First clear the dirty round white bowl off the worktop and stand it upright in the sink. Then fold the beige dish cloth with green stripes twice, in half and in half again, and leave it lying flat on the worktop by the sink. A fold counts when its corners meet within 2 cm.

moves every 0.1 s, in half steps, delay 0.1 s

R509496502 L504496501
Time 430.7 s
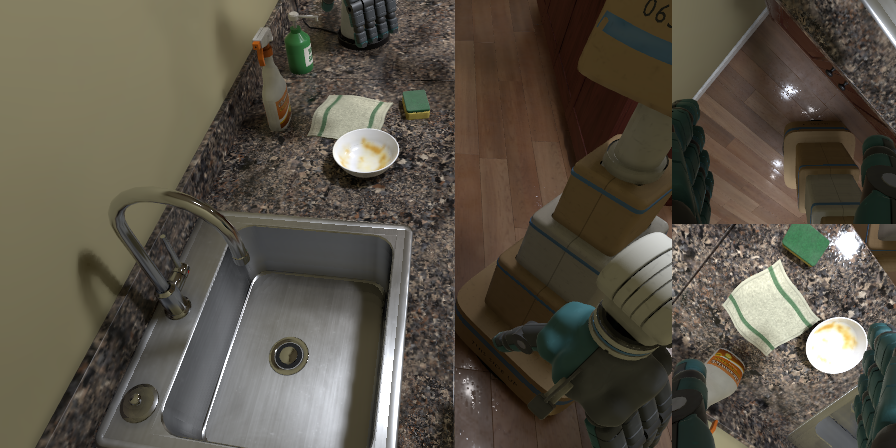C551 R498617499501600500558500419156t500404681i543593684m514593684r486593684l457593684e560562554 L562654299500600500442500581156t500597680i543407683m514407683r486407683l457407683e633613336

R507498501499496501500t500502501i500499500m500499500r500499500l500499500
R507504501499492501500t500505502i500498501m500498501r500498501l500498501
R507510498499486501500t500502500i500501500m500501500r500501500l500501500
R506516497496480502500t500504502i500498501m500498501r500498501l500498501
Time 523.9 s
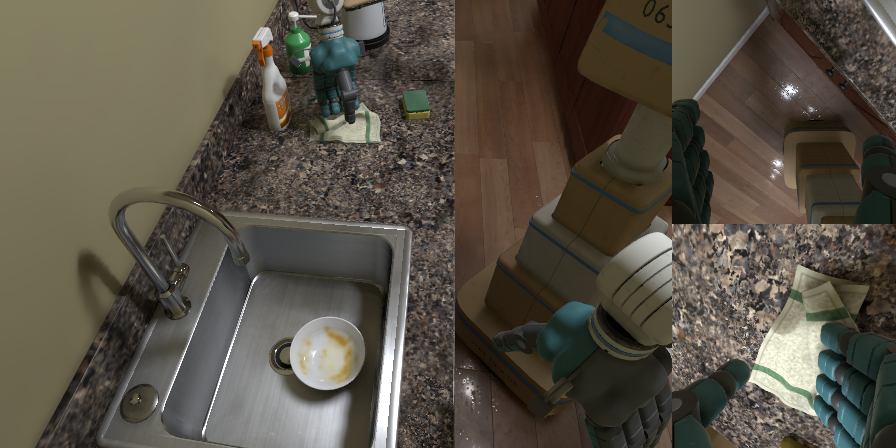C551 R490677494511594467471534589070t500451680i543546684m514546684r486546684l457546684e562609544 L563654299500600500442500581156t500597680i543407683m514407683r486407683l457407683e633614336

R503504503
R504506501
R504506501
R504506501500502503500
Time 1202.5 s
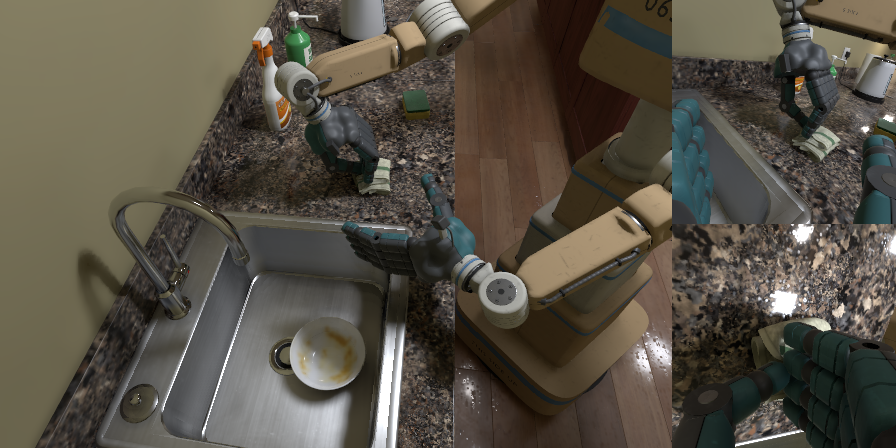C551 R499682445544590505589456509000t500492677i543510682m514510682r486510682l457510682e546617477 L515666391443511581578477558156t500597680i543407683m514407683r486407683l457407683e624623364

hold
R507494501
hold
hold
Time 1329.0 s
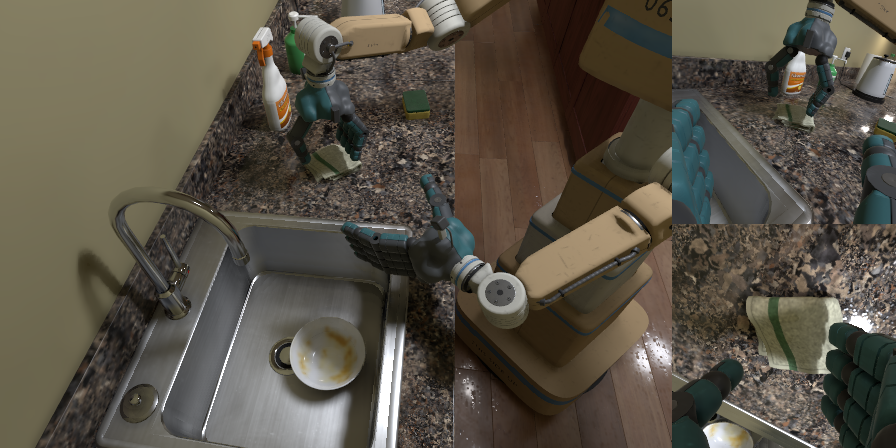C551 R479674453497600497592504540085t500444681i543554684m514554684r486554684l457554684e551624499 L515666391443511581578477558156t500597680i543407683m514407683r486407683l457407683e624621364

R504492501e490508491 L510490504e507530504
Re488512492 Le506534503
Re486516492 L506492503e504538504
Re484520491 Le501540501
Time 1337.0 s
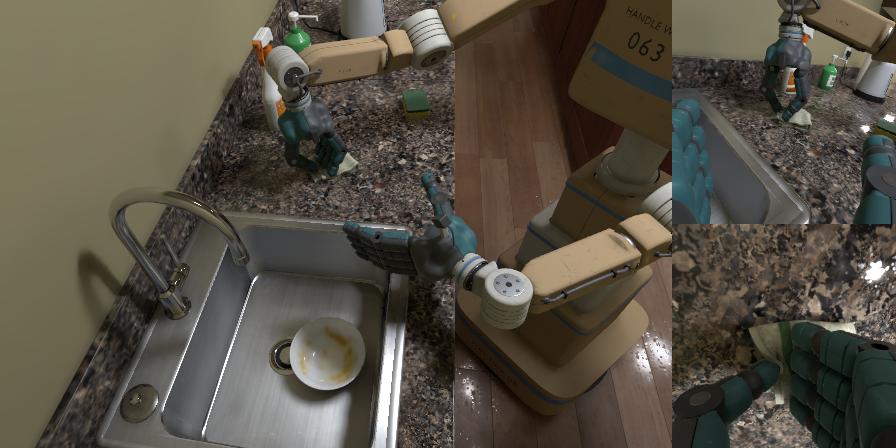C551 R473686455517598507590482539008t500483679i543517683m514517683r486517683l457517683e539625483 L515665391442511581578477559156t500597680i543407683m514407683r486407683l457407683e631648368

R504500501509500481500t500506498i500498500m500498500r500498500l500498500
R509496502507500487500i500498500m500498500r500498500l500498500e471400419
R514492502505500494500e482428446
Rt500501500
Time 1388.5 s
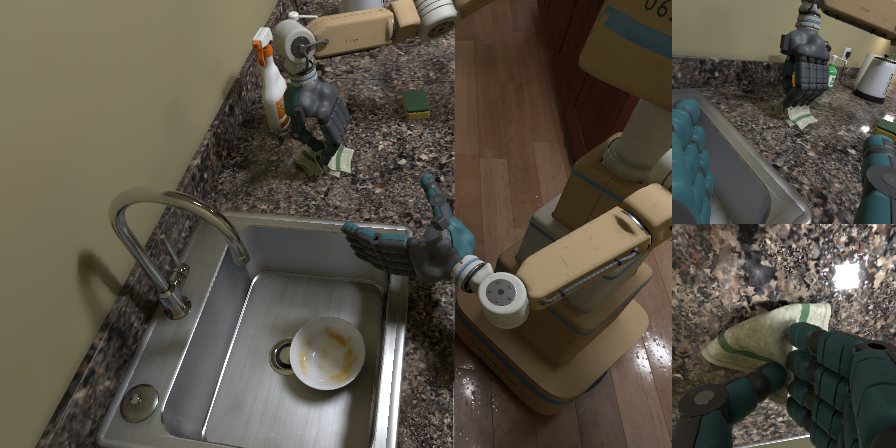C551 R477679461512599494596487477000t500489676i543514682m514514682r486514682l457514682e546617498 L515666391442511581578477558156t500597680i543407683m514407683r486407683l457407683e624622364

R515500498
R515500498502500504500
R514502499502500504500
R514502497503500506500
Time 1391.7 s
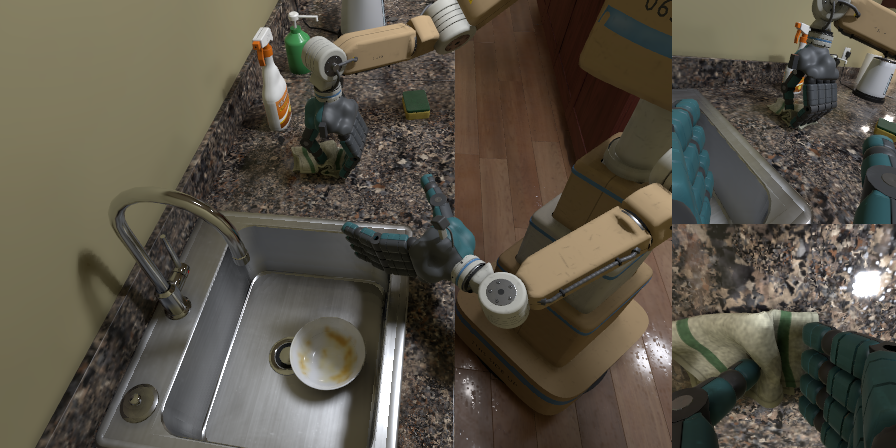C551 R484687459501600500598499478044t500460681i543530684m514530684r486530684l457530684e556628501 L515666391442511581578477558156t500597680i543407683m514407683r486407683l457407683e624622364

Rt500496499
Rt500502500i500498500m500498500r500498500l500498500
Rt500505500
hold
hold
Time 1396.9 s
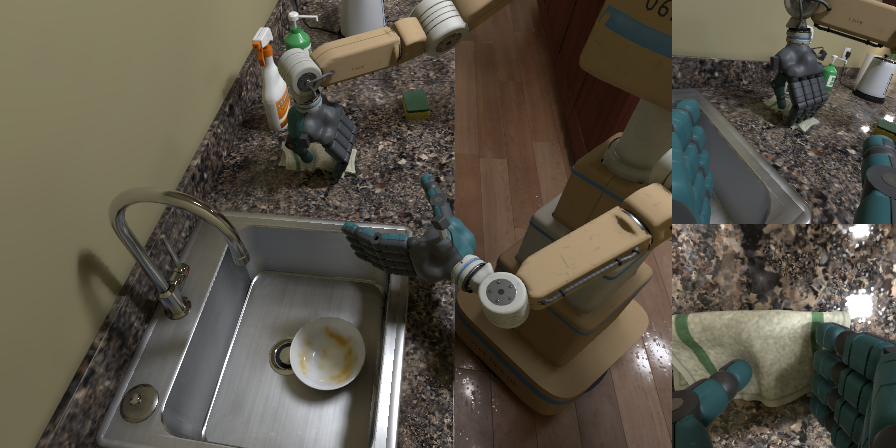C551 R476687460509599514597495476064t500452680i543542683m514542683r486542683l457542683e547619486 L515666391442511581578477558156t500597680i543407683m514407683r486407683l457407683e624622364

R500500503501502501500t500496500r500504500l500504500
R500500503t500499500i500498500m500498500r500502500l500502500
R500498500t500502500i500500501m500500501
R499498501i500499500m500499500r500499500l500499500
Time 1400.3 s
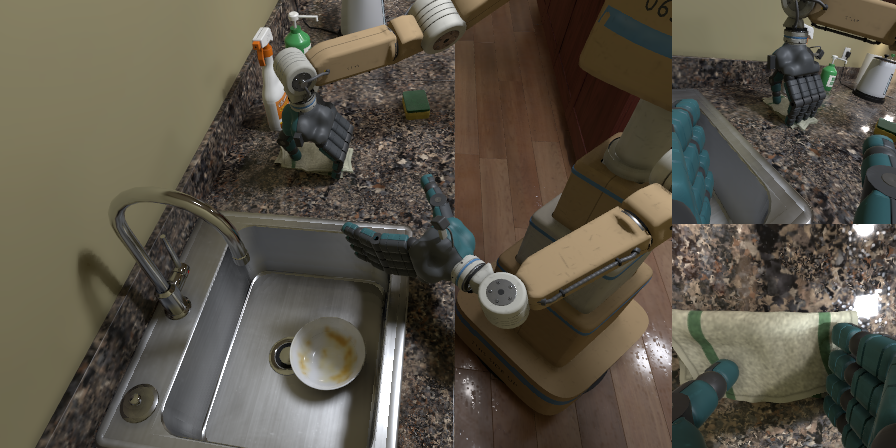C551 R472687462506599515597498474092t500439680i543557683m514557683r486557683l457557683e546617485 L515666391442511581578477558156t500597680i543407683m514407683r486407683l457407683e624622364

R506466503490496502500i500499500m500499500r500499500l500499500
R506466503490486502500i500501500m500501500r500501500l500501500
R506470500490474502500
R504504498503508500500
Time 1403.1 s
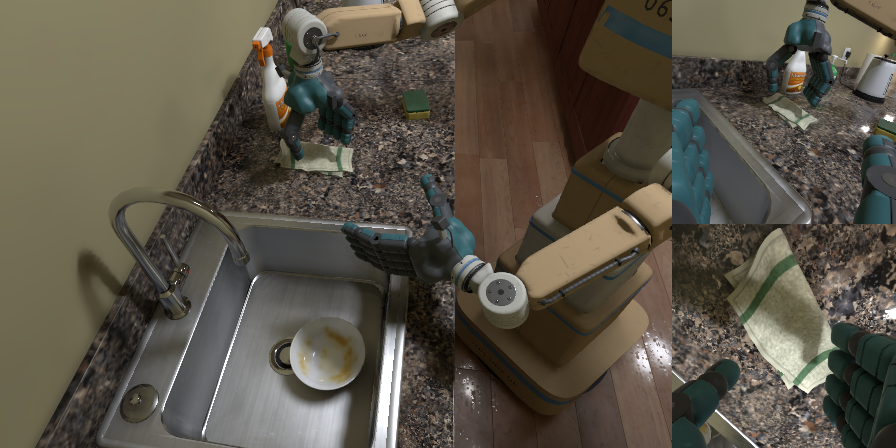C551 R473674461498600496570504571090t500441680i543556683m514556683r486556683l457556683e548619502 L515666391442511581578477558156t500597680i543407683m514407683r486407683l457407683e624622364

R501492501500468503500i500499500m500499500r500499500l500499500
R503492500500466503500
R503492500501466501500
R503494500501466501500t500501500
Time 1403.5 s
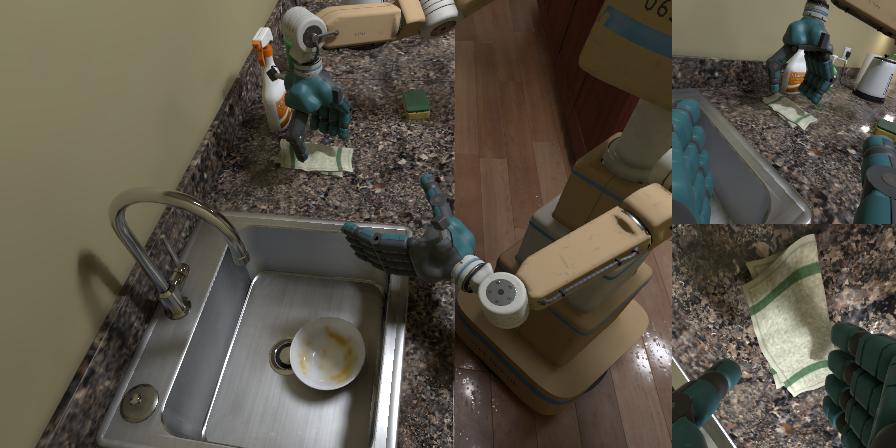C551 R473673461498600496550505587089t500441680i543556683m514556683r486556683l457556683e548619502 L515666391442511581578477558156t500597680i543407683m514407683r486407683l457407683e624622364

R504494498499466501500i500499500m500499500r500499500l500499500
R503494500499468501500
R503494503500468503500
R504494501500468503500
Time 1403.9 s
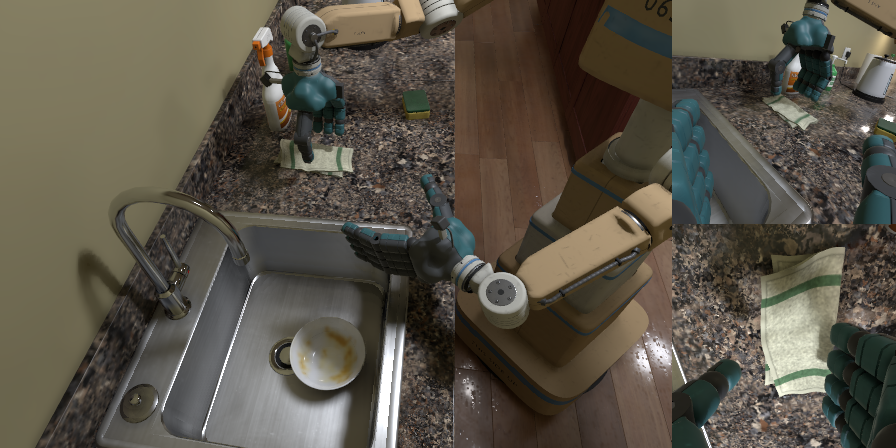C551 R473673461498600495523505597088t500442680i543555683m514555683r486555683l457555683e548618503 L515666391442511581578477558156t500597680i543407683m514407683r486407683l457407683e624622364

R506496500500480500500
R504496498500494500500
hold
hold
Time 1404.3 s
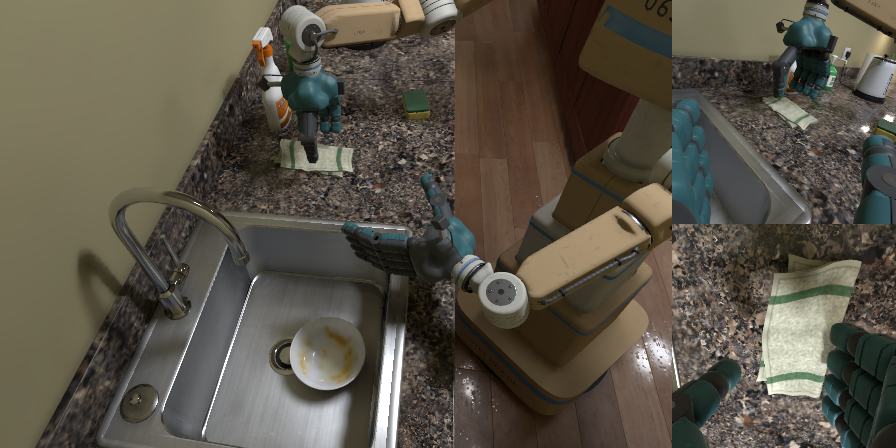C551 R473673461498600495510505599088t500442680i543555683m514555683r486555683l457555683e548618502 L515666391442511581578477558156t500597680i543407683m514407683r486407683l457407683e624622364

R503494500500486500500t500501500
R503494500500472503500i500499500m500499500r500499500l500499500
R503494500500466503500
R504496501501466501500
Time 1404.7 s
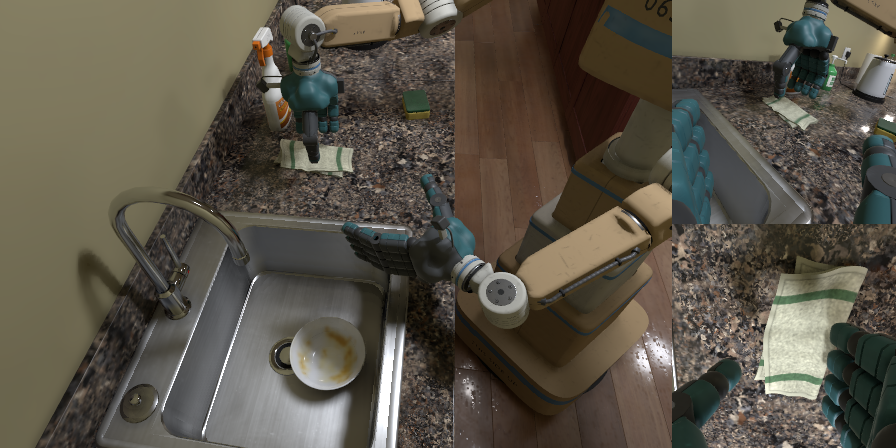C551 R472673461498600495497505600087t500442680i543555683m514555683r486555683l457555683e548618503 L515666391442511581578477558156t500597680i543407683m514407683r486407683l457407683e624622364

R503494500501466501500
R501494499501466501500
R503496500501466501500
R504496498501466501500
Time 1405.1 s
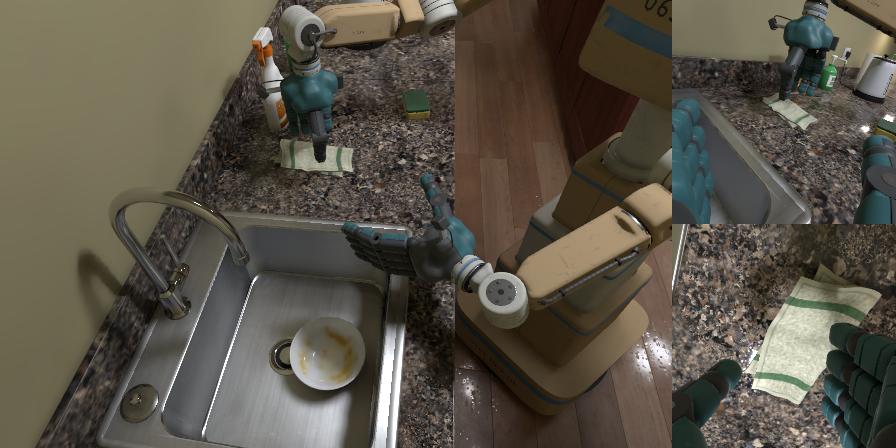C551 R472672461499600495473504596087t500442680i543555683m514555683r486555683l457555683e547618502 L515666391442511581578477558156t500597680i543407683m514407683r486407683l457407683e624622364

R503496500500466503500
R503494500500466503500
R504496501501466501500
R503498500501468501500
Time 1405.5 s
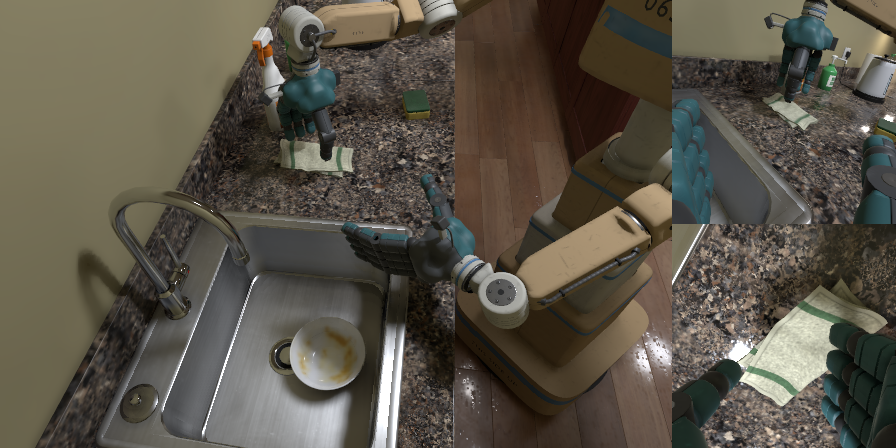C551 R472673461499600495446503584087t500442680i543555683m514555683r486555683l457555683e547618501 L515666391442511581578477558156t500597680i543407683m514407683r486407683l457407683e624622364

R503498500501468501500
R503496500503466503500
R503496500503466503500
R503496500500466503500
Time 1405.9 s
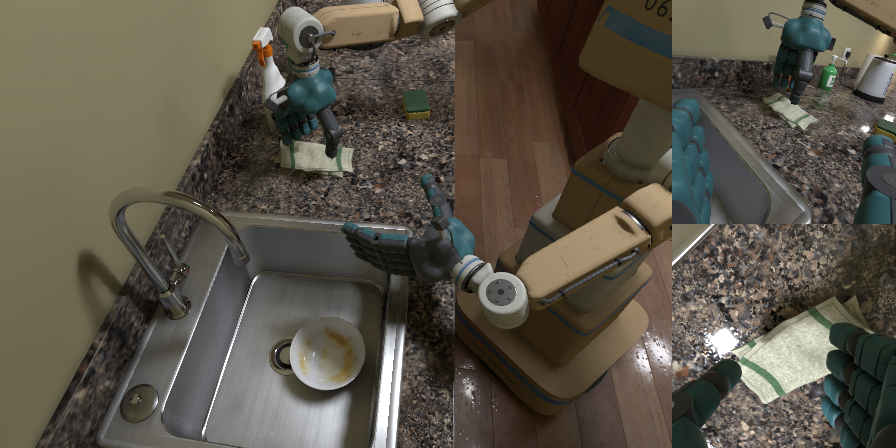C551 R472673461498600497426501568087t500442680i543555683m514555683r486555683l457555683e547618501 L515666391442511581578477558156t500597680i543407683m514407683r486407683l457407683e624622364

R503496500500466503500
R503496500501466501500
R506498500501468501500
R506498500501468501500
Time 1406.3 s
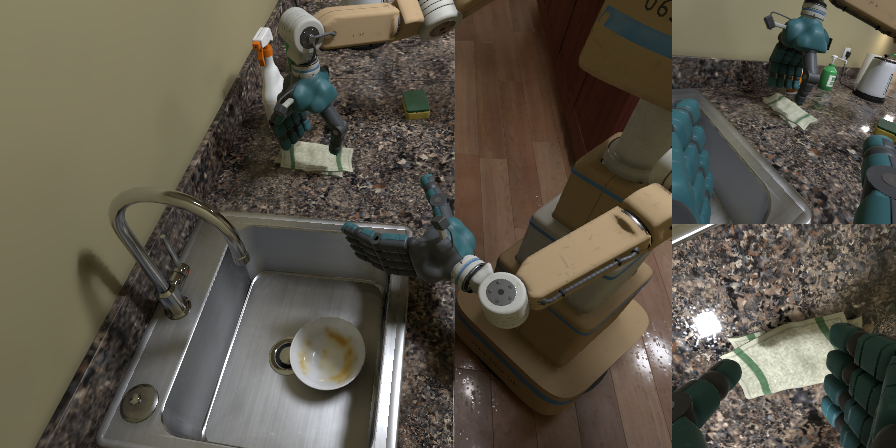C551 R472673461498600497413500549087t500442680i543555683m514555683r486555683l457555683e547618501 L515666391442511581578477558156t500597680i543407683m514407683r486407683l457407683e624622364

R506498500501470501500
R503498500501474501500
R503498500501480501500
R503496500500486500500
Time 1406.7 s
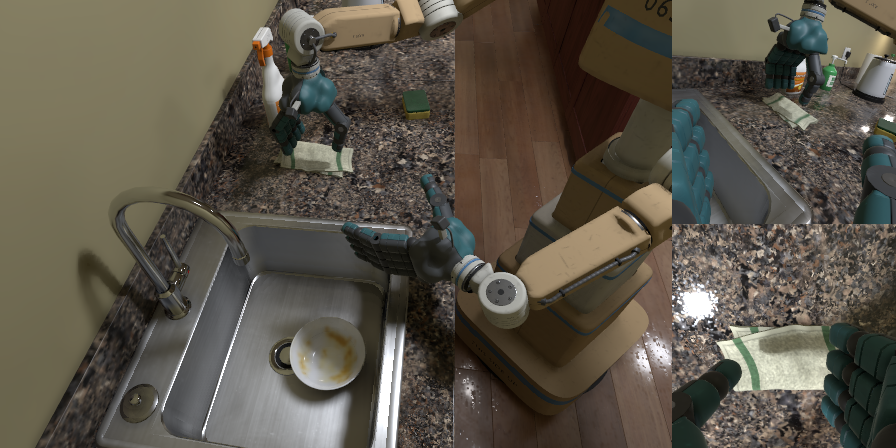C551 R472674461498600497404499528087t500442680i543555683m514555683r486555683l457555683e547618500 L515666391442511581578477558156t500597680i543407683m514407683r486407683l457407683e624622364

hold
hold
hold
R508496500501504501500t500503500i500499500m500499500r500499500l500499500
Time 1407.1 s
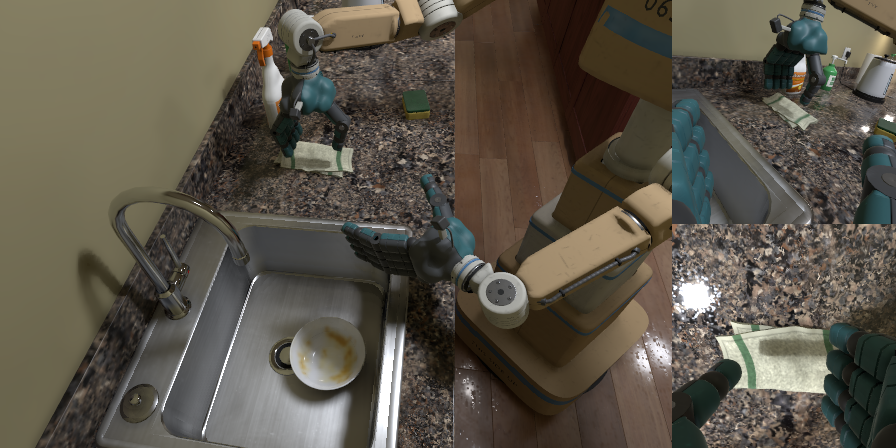C551 R472674461498600497402499521087t500442680i543555683m514555683r486555683l457555683e547618500 L515666391442511581578477558156t500597680i543407683m514407683r486407683l457407683e624622364

R510496498501508501500t500506500i500498500m500498500r500498500l500498500
R513498495501512501500t500502500i500499500m500499500r500499500l500499500
R515498495504518501500t500505500i500497500m500497500r500497500l500497500
R520498494506522500500t500502500
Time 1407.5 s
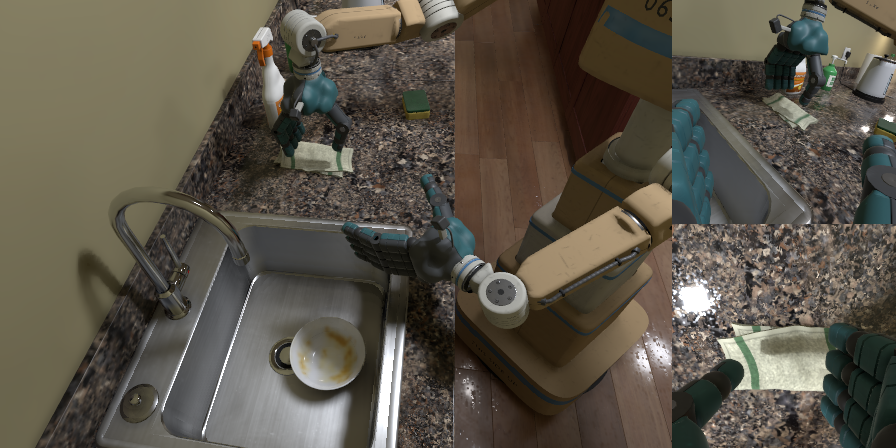C551 R473674461498600498404498527083t500445680i543554683m514554683r486554683l457554683e548619500 L515666391442511581578477558156t500597680i543407683m514407683r486407683l457407683e624622364

R518498492506524500500t500503500i500499500m500499500r500499500l500499500
R517500494504524501500t500510499i500496500m500496500r500496500l500496500
R515502495504524501500t500505500i500495500m500495500r500495500l500495500
R515502498506524500500i500495500m500495500r500495500l500495500
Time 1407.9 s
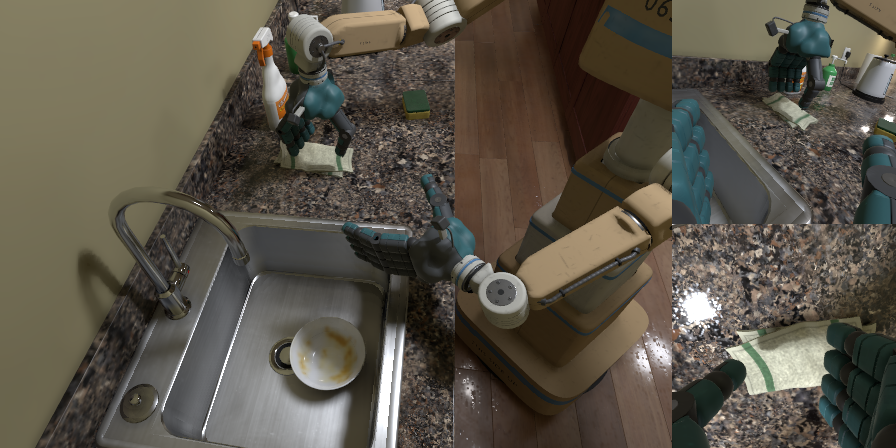C551 R476675459497600503410496543078t500448680i543552683m514552683r486552683l457552683e550621499 L515666391442511581578477558156t500597680i543407683m514407683r486407683l457407683e624622364

R514504497506524500500t500503500i500495500m500495500r500495500l500495500
R513504495506524500500i500495500m500495500r500495500l500495500
R513506495506524500500t500505500i500499500m500499500r500499500l500499500
R511506497504526501500t500502500i500498500m500498500r500498500l500498500
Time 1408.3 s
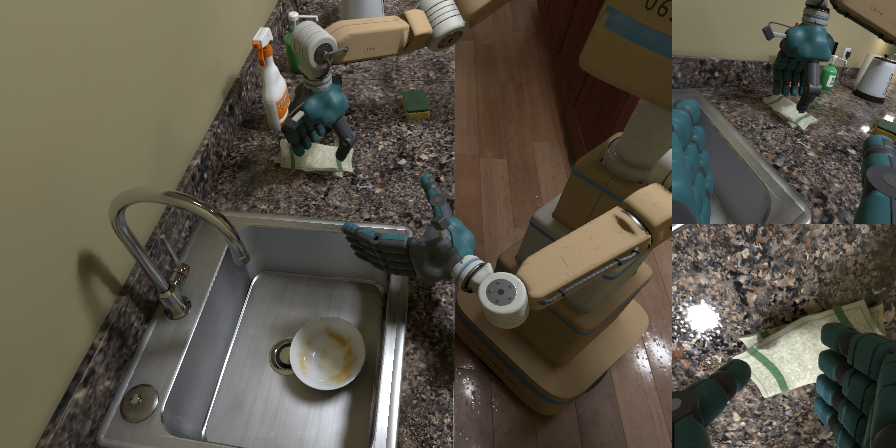C551 R478677458498600507419495559067t500452680i543546683m514546683r486546683l457546683e551623496 L515666391442511581578477558156t500597680i543407683m514407683r486407683l457407683e624622364

R510506498504526501500t500505500i500495500m500495500r500495500l500495500
R507508498506524500500
R506510497507522501500t500504500i500495500m500495500r500495500l500495500
R506510497506520503500t500501500i500499500m500499500r500499500l500499500
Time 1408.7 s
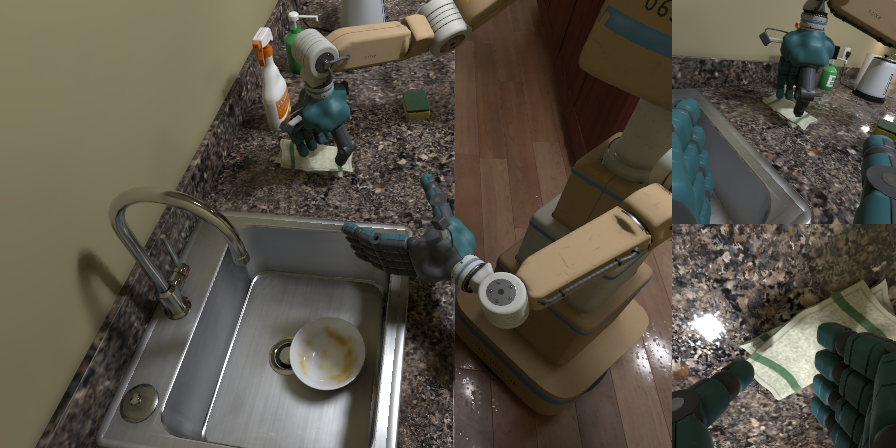C551 R479679458500599511432492573060t500456680i543542683m514542683r486542683l457542683e551624493 L515666391442511581578477558156t500597680i543407683m514407683r486407683l457407683e624622364

R507512498504518501500t500507500i500498500m500498500r500498500l500498500
R507516501t500501500i500499500m500499500r500499500l500499500
R506518503t500506500i500497500m500497500r500497500l500497500
R503516503t500500501i500498500m500498500r500498500l500498500
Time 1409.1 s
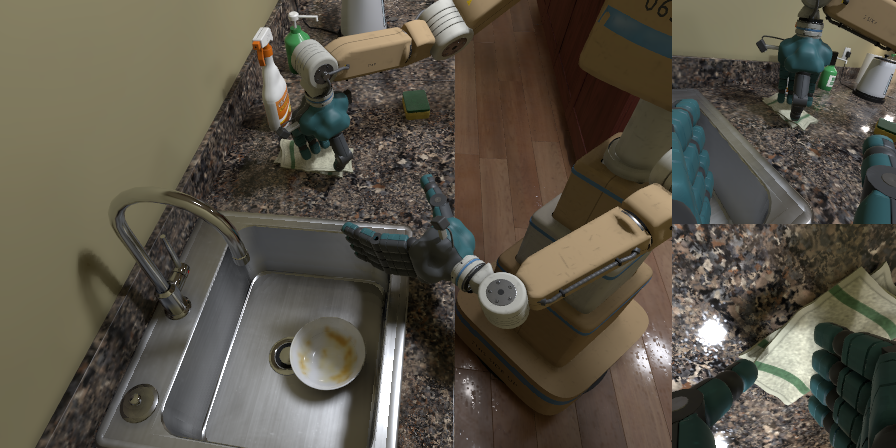C551 R480683458501599514442489581054t500459680i543539683m514539683r486539683l457539683e552625490 L515666391442511581578477558156t500597680i543407683m514407683r486407683l457407683e624622364

R503510500t500503500i500499500m500499500r500499500l500499500
R504506498t500498500
R504502498
R504502501
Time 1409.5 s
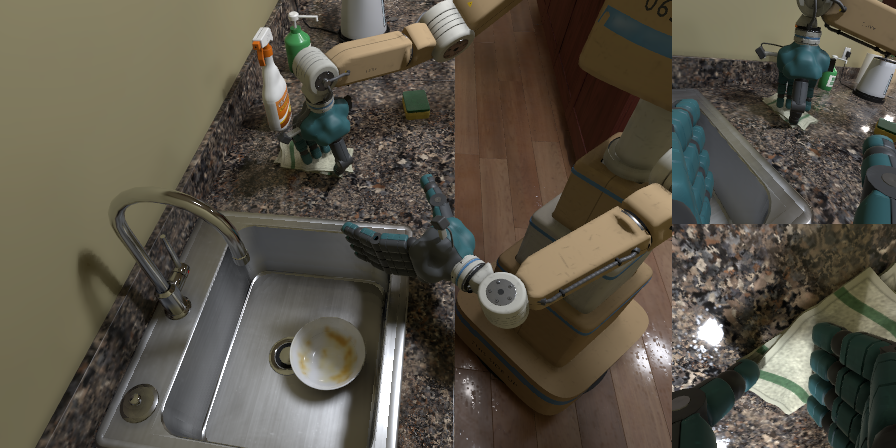C551 R480686458501599514442489581051t500461680i543538683m514538683r486538683l457538683e552625489 L515666391442511581578477558156t500597680i543407683m514407683r486407683l457407683e624622364

R503502500t500499500
R503504500
R503502500
hold
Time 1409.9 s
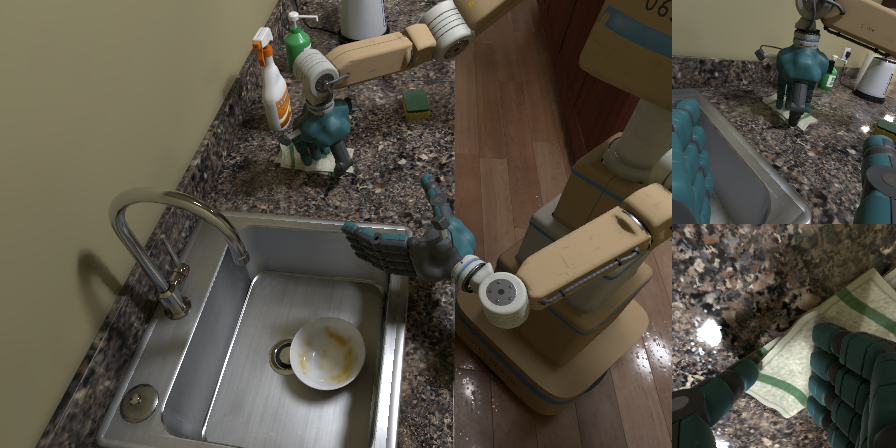C551 R480687458501599514442489580052t500460680i543538683m514538683r486538683l457538683e552625489 L515666391442511581578477558156t500597680i543407683m514407683r486407683l457407683e624622364

R503502500t500499501
hold
Rt500498501
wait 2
R503498503493502496500
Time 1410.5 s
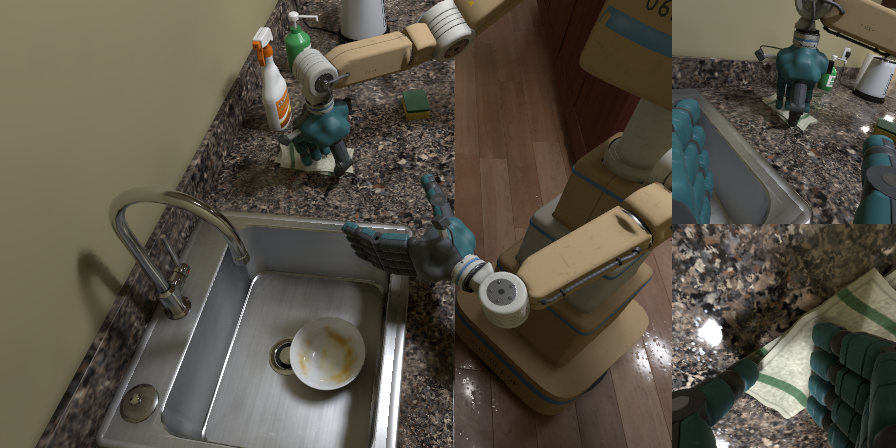C551 R480687458502599514441490580052t500460680i543538683m514538683r486538683l457538683e552625489 L515666391442511581578477558156t500597680i543407683m514407683r486407683l457407683e624622364

R503496503487502491500t500496501i500501500m500501500r500501500l500501500
R503494500490504493500t500495500i500502500
R506496497494506497500t500496500m500502500
R507500495501504501500t500499500r500501500l500501500
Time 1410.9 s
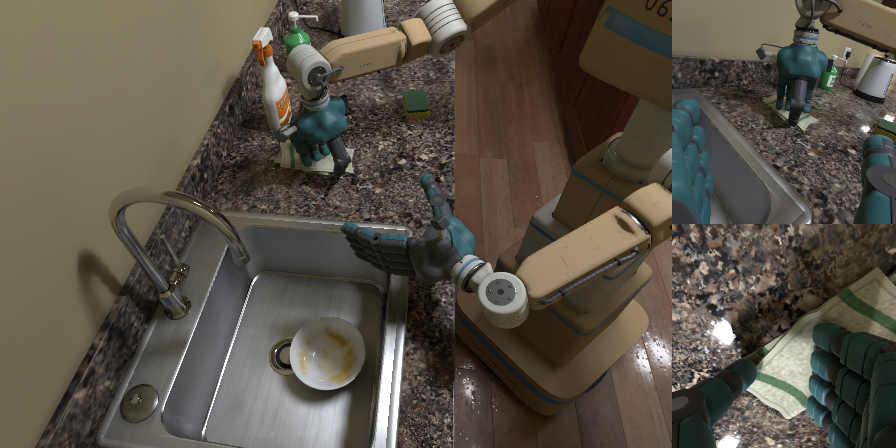C551 R480687458506600506444498583056t500457681i543539683m514539683r486539683l457539683e550623491 L515666391442511581578477558156t500597680i543407683m514407683r486407683l457407683e624622364

R506502497506502503500
R507502498506500503500
R506502500504500501500
Rt500501499
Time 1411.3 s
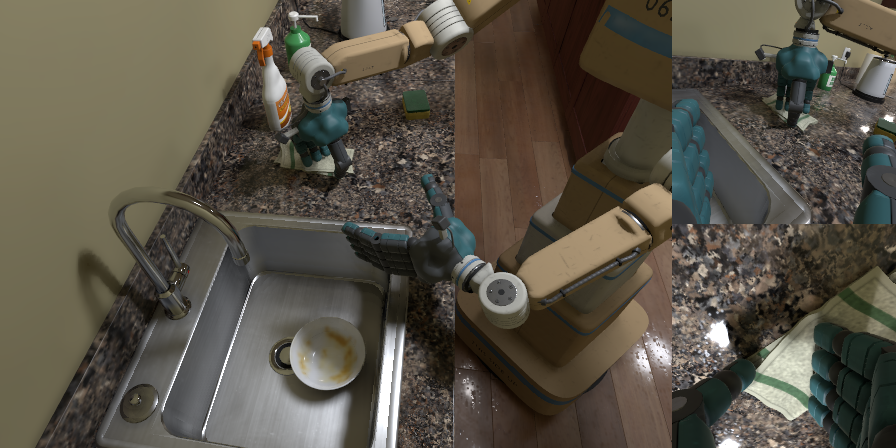C551 R480688457504599510444494583057t500457681i543539683m514539683r486539683l457539683e551624490 L515666391442511581578477558156t500597680i543407683m514407683r486407683l457407683e624622364

hold
R504500501501500501500
R504500501t500501500i500501501
hold
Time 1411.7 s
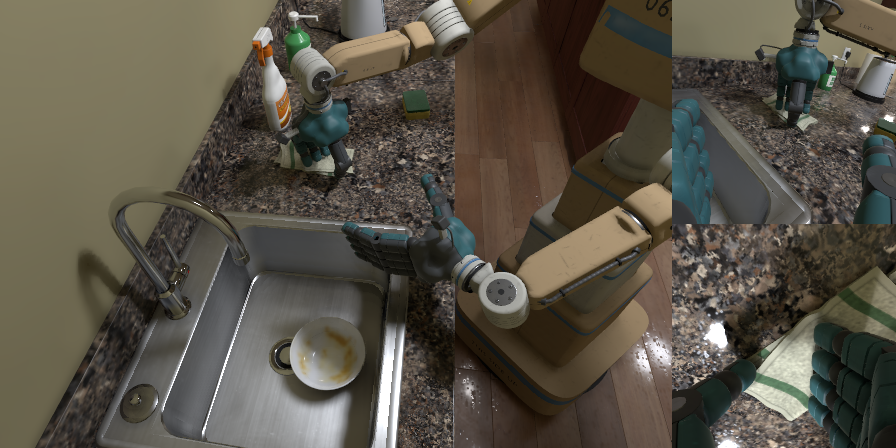C551 R480688457503599510444493583056t500457680i543539683m514539683r486539683l457539683e551625490 L515666391442511581578477558156t500597680i543407683m514407683r486407683l457407683e624622364

Rm500501501
Rt500499501i500503501m500503501r500502500l500502500
R501502501501496499500t500498501
R499502504500492497500t500496501i500505501m500504501r500503500l500503500
R499502504499490499500t500495500i500506500m500505500r500503500l500503500
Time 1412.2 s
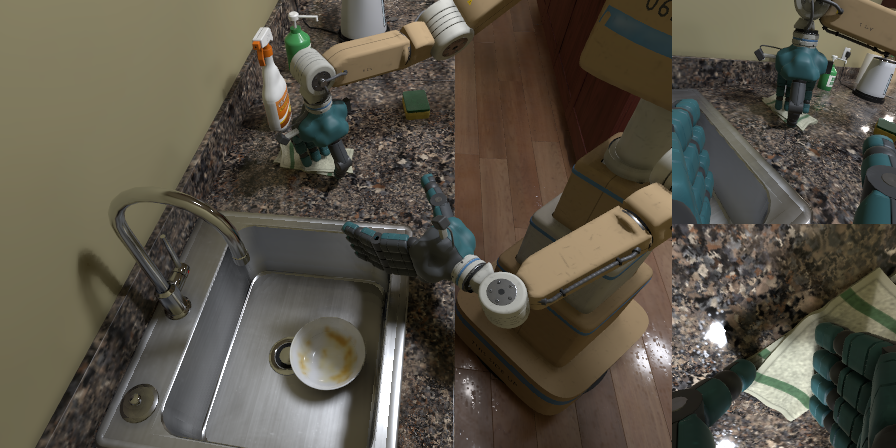C551 R479688457504599510442493582058t500457680i543541684m514541684r486541684l457541684e551624489 L515666391442511581578477558156t500597680i543407683m514407683r486407683l457407683e624622364

R497502506500490500500r500502500l500502500
R499502504500492500500t500493500i500507500m500507500r500503500l500503500
R497500503501492499500
R497500503501492499500t500492500i500509500m500508500r500504500l500504500
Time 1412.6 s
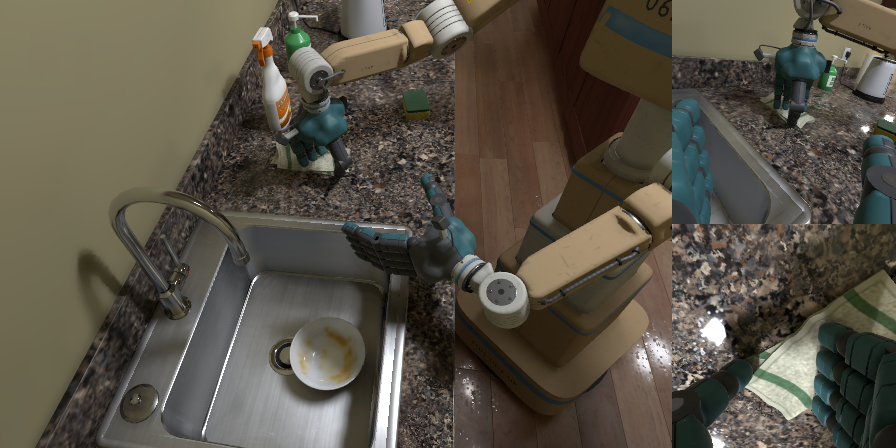C551 R478688458503599510437494578066t500453680i543544684m514545684r486544684l457544684e551624490 L515666391442511581578477558156t500597680i543407683m514407683r486407683l457407683e624622364

R500502503500492500500r500502500l500502500
R500502503500492500500t500490500i500510500m500510500r500504500l500504500
R500502503501492499500r500502500l500502500
R500502503501492499500t500489500i500511500m500510500r500503500l500503500
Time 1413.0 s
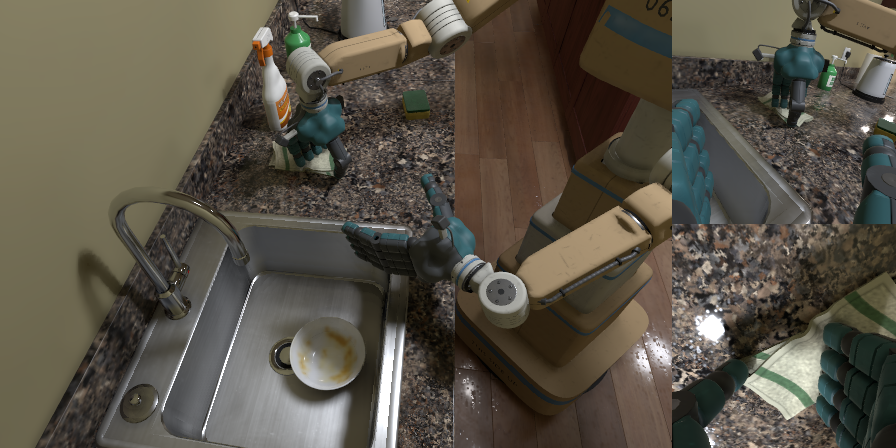C551 R477688458503599510432495573076t500448680i543550683m514550683r486549683l457549683e550623489 L515666391442511581578477558156t500597680i543407683m514407683r486407683l457407683e624622364

R501502501500494500500m500509500
Rt500491500
hold
Rt500497500i500504500m500504500r500499500l500499500
Rt500503500i500501500m500501500
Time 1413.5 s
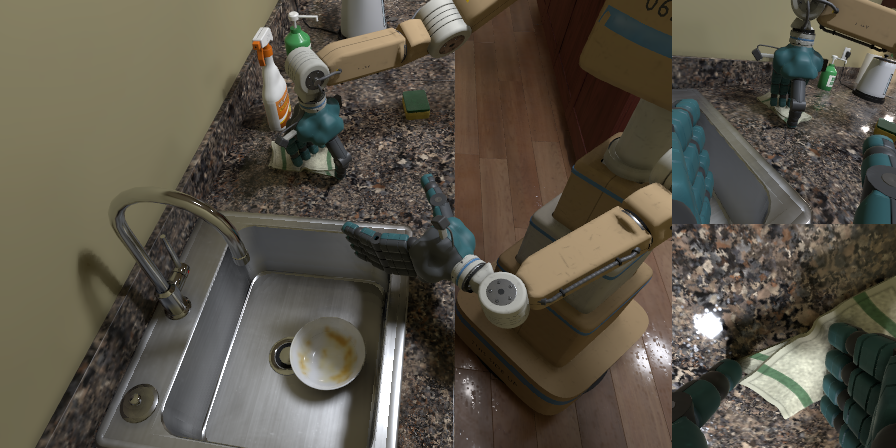C551 R476688458502599510430495571085t500443680i543554683m514554683r486554683l457554683e550622489 L515666391442511581578477558156t500597680i543407683m514407683r486407683l457407683e624622364

Rt500504500i500499500m500499500
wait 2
Rt500502500i500499500m500499500 L509492502
R506500500t500503500i500498500m500498500r500498500l500498500
R506496500504500504500
R506494500509500508500
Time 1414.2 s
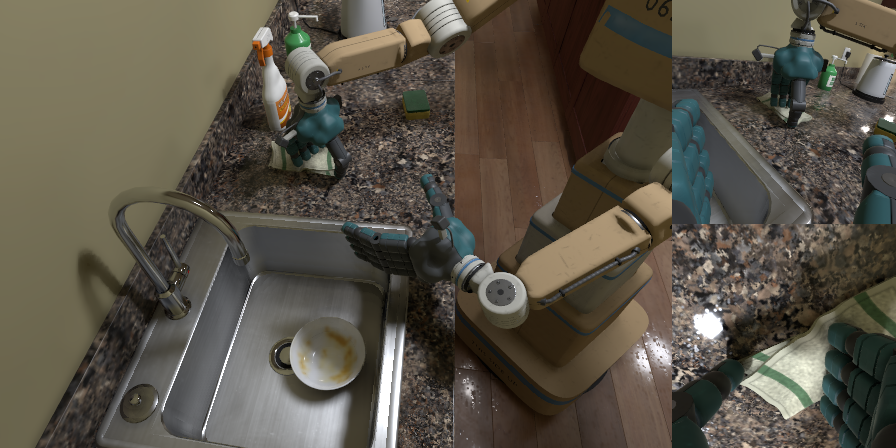C551 R476688458502599510430494571082t500445680i543553683m514553683r486553683l457553683e550623489 L515666391442511581578477558156t500597680i543407683m514407683r486407683l457407683e623621364

R507492498513500509500i500498500r500498500l500498500
R506492500512500508500m500499500
R506494500t500499501i500501500m500501500r500501500l500501500
R504494501i500501500m500501500r500501500l500501500
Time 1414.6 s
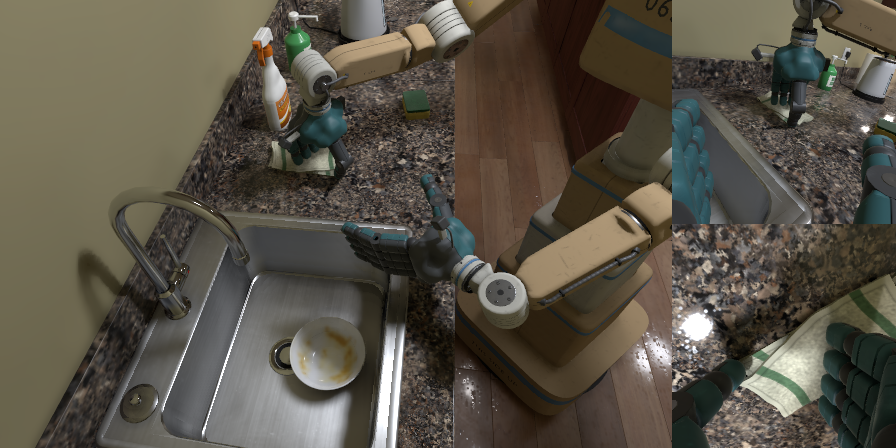C551 R476687458497599516430486571079t500446680i543551683m514551683r486551683l457551683e552625488 L515666391442511581578477558156t500597680i543407683m514407683r486407683l457407683e623621364

R504496501500500500500t500498501
hold
hold
hold
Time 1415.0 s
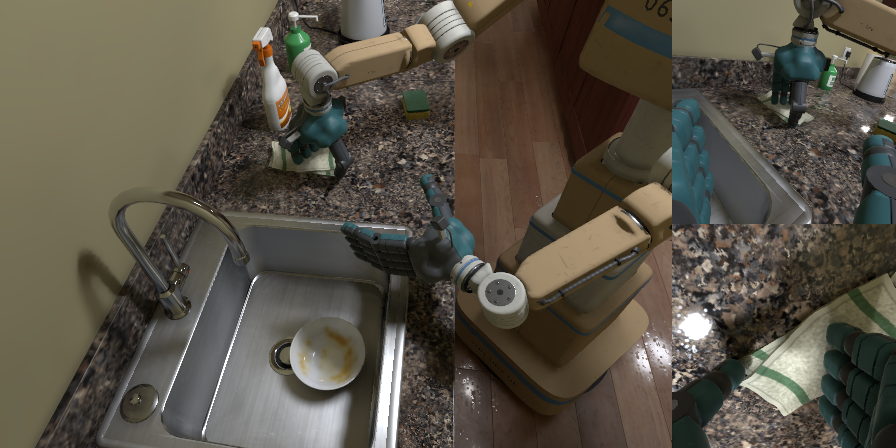C551 R477686458497599516430486571081t500445681i543552683m514552683r486552683l457552683e552625488 L515666391442511581578477558156t500597680i543407683m514407683r486407683l457407683e623621364

hold
R503494500499496501500t500496500i500502500m500502500r500502500l500502500
R501490501497492500500t500495500i500503500m500503500r500503500l500503500
R497484503497488500500t500491500i500506500m500506500r500506500l500506500
R493480505494484500500t500496500i500503500m500503500r500503500l500503500
R493478507493480499500t500493500i500507500m500507500r500507500l500507500
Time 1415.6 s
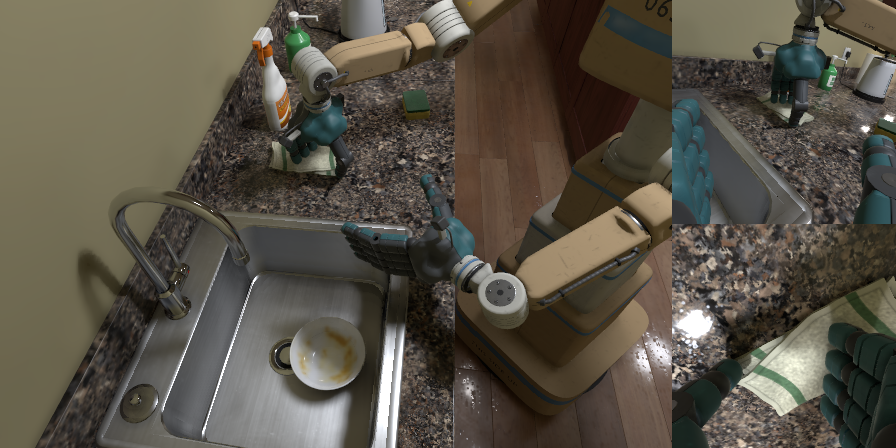C551 R476685458496599515427487567087t500442681i543554683m514554683r486554683l457554683e552625489 L515666391442511581578477558156t500597680i543407683m514407683r486407683l457407683e624621364

R493476507491478498500t500498500i500503500m500503500r500503500l500503500
R495476506490478499500t500493500i500508500m500508500r500508500l500508500
R493476507490478499500t500497500i500503500m500503500r500503500l500503500
R495476506491478498500t500492500i500508500m500508500r500508500l500508500
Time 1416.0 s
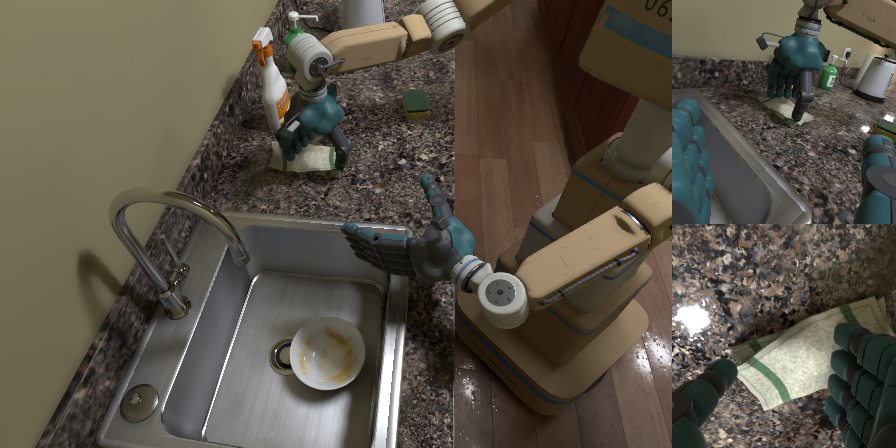C551 R474681459496600508417492555097t500437681i543560684m514560684r486560684l457560684e550623494 L515666391442511581578477558156t500597680i543407683m514407683r486407683l457407683e624621364

R493474505491478498500t500497500i500503500m500503500r500503500l500503500
R493478505493480499500t500492500i500507500m500507500r500507500l500507500
R496480507494482500500t500496499i500503500m500503500r500503500l500503500
R497484506494486500500t500491499i500508500m500508500r500508500l500508500
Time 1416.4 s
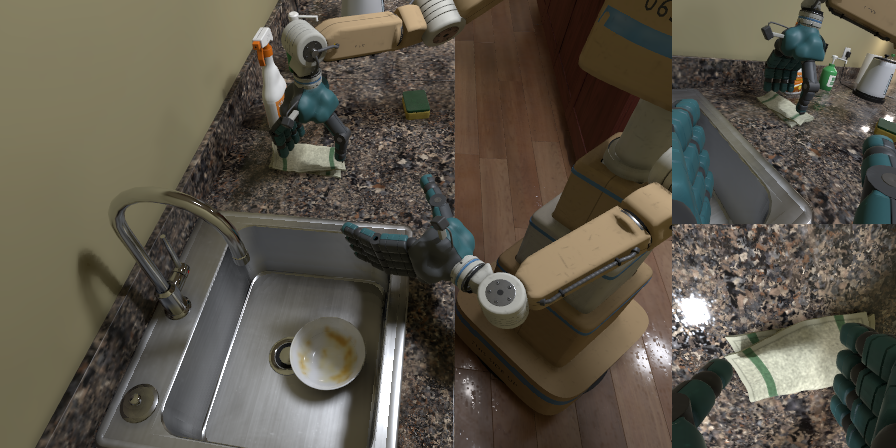C551 R471677460496600501409496540108t500432681i543566684m514566684r486566684l457566684e548620498 L515666391442511581578477558156t500597680i543407683m514407683r486407683l457407683e624621364

R499488504496492499500t500488500i500511500m500511500r500511500l500511500
R500492503t500487500i500512500m500512500r500512500l500512500
hold
R504494498
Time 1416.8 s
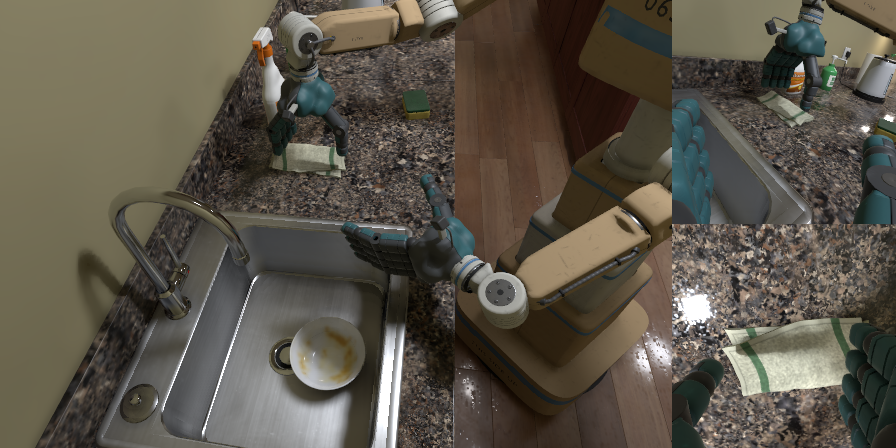C551 R470675461497600498406498534130t500421681i543577684m514577684r486577684l457577684e547618499 L515666391442511581578477558156t500597680i543407683m514407683r486407683l457407683e624621364

hold
hold
hold
R504496493499496501500t500501500
R505498486499490501500t500505501i500498500m500498500r500498500l500498500
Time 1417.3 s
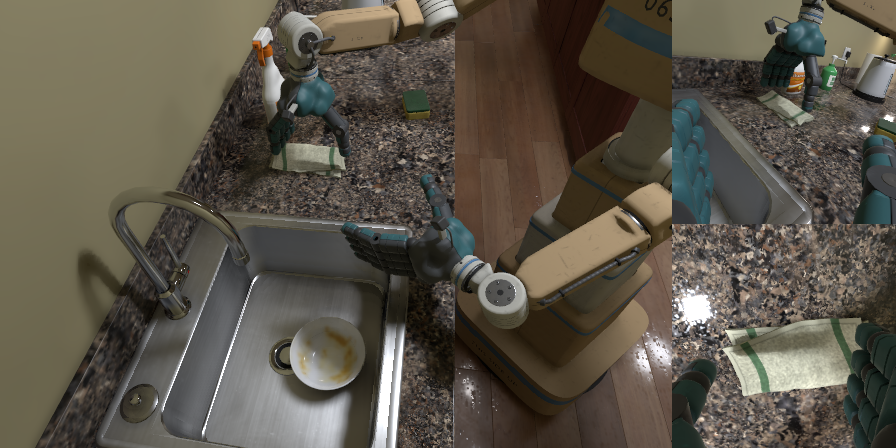C551 R470675460497600497406498533139t500415680i543581684m514581684r486581684l457581684e547618499 L515666391442511581578477558156t500597680i543407683m514407683r486407683l457407683e624621364

R508498480499486501500t500505500i500496500m500496500r500496500l500496500
R509498476500482503500t500507500i500493500m500493500r500493500l500493500
R507502471500478503500t500511500i500489500m500489500r500489500l500489500
R507504469499476501500t500511500i500489500m500489500r500489500l500489500
